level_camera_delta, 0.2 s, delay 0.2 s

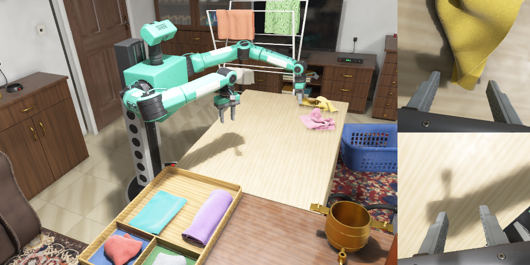R 88 694 1295, 0 100 0, -93 0 -37, 44. L 586 854 1789, 12 99 -6, -43 0 -90, 65. Base. Camera 1668, -3 51 86, 100 7 0

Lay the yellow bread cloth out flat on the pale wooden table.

R500500500 L502518499500500500500 B500500500
